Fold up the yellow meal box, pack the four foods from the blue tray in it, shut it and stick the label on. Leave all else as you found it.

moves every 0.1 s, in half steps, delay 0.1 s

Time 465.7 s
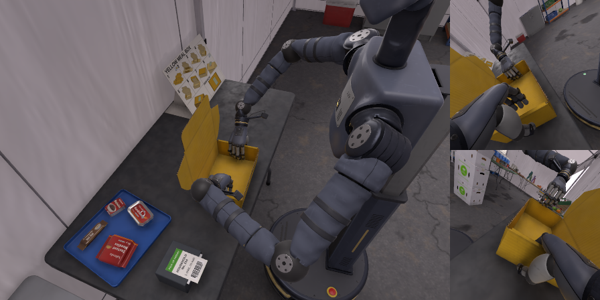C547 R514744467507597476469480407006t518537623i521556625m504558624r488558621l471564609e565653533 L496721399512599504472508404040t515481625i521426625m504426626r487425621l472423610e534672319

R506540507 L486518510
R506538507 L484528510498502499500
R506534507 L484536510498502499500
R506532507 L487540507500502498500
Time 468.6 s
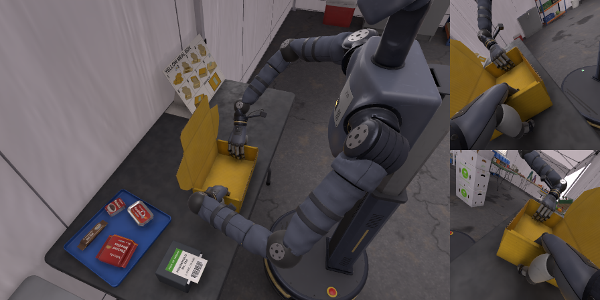C547 R514743467511597477469481407006t517537624i521557625m504558624r488558621l472565609e564652533 L493742401515599504470509405027t515475625i521432625m504434626r487432621l472428610e534678329

Lt500495500i500504500m500506500r500505500l500505500
Lt500495500i500504500m500506500r500505500l500506500
Lt500495500i500504500m500506500r500505500l500506500
Lt500495499i500505500m500506499r500505500l500506500
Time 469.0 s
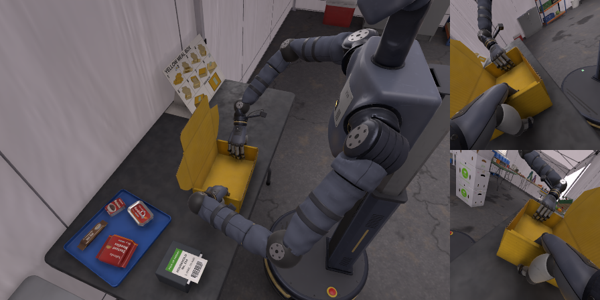C547 R514743468511597477469481407006t517537624i521557625m504558624r488558621l472565609e564652533 L493742401515599504470509405014t515469625i521437625m504442626r487439622l472435610e534678329

Rt503513496 Lt500495499i500505500m500506499r500505500l500506500
Lt500500499i500505500m500501499r500505500l500506500
Rt503513495 Li500505500r500505500l500506500
Li500505500r500505500l501506499
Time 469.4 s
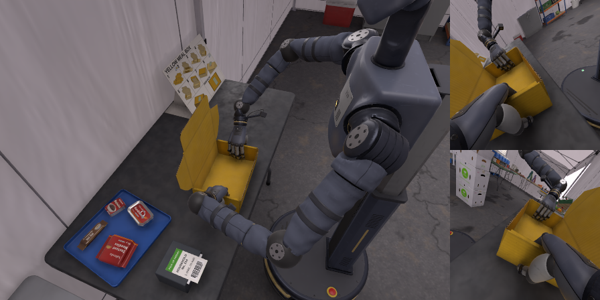C547 R514743468511597477469481407006t517537624i521557625m504558624r488558621l472565609e564652533 L493742401515599504470509405009t515467624i521442625m504445625r487445622l472442610e534678329

Rl499500500 Li500505500r500501500
Lr501501500l501501500
Lt501488497i500505498m500503499r501503499l501501500
Rl501500500 Lt502476492i500511495m501506498r501504498
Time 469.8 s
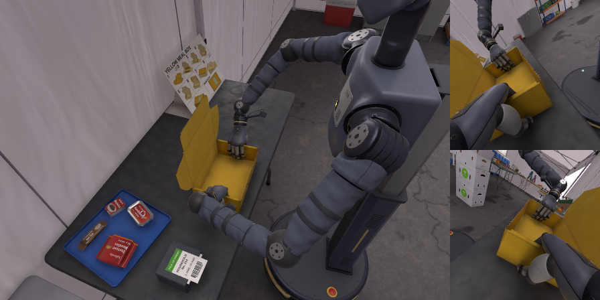C547 R514744468511597477469481407006t517537624i521557625m504558624r488558621l471565609e564652533 L493742401515599504469509405007t515468624i521446626m504445625r488446622l472446610e534678329

Lt504469486i499515492m501508496r501505498l501503499
Lt503471487i499515492r501505498
Lt503470487i498517492m500508496
L498502500500498500500
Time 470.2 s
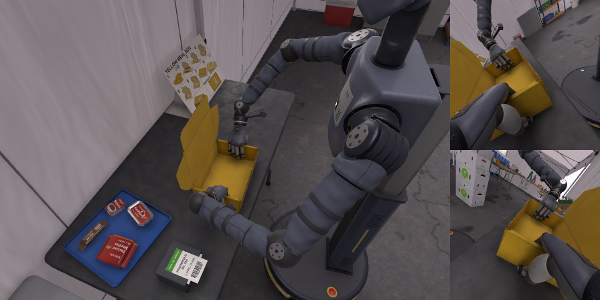C547 R514744468511597477469481407006t517537624i521557625m504558624r488558621l472565609e564652533 L493742401515599504469508405004t516465623i522447625m505446624r488447622l472446610e534678329

hold
hold
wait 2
Lt502469486i492517492
hold
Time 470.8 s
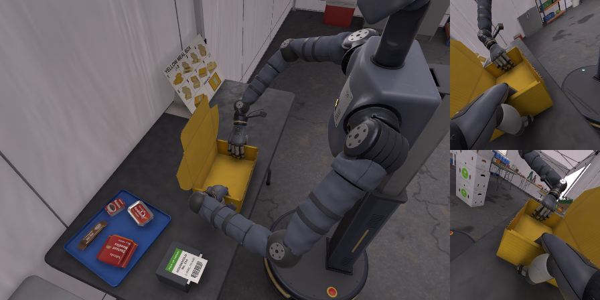C547 R514744468511597477469481407006t517537624i521557625m504558624r488558621l472565609e564652533 L493742401514599504470508405003t517466624i527448625m504447624r488447622l473446609e534678329

L498502499
Li500516492r500506497l502503499
hold
hold
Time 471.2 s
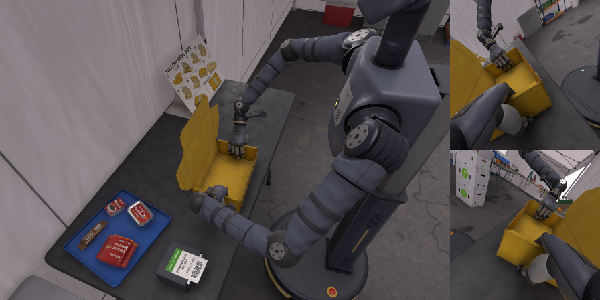C547 R514743468511597477469481407006t517537624i521557625m504558624r488558621l472565609e564652533 L493742401515599504469508405003t515465624i517447625m504447625r487447622l472446609e534678329

L496504499501498498500t504474489i503512495m501507497r501505498
L496510499503498495500t503478491i503511496m501506497r501504498l501502499
Rt503514495 L496514499502498493500t503480493i503510497m501505498
L496516499502496493500t502482494i501509497
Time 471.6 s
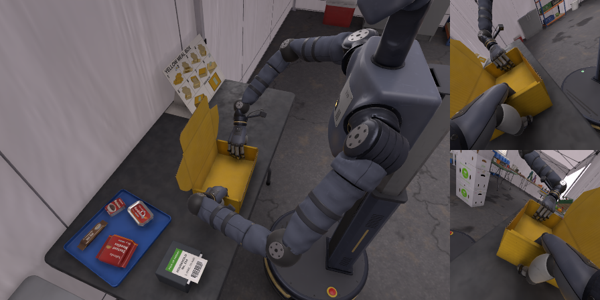C547 R514743467511597477469481407006t517536624i521556625m504558624r488558621l472565609e564652533 L493743401517598505469510405004t515466624i520447625m504447625r487447622l473446609e534679330

L496516499502496491500t501483494m500504498r501503499
L498518499502498491500t501484494
L498524499500498490500t501484495i499507497
L497530497501496487500i499507497m500503499r500502499l500501500
